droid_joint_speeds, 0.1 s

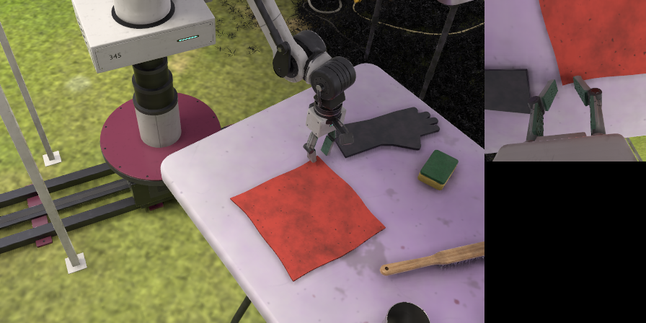R joints -21 48 136 0 90 11, 700 259 769, 0 0 -100, 17 -99 0, 32. Torso joints 241. Base. Camera 1437 -271 1788, -59 25 -77, 39 92 1

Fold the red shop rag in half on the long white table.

[0.00, 0.06, 0.06, 0.00, 0.00, 0.00, 0.75, 0.000, 0.000, 0.000, 0.00]
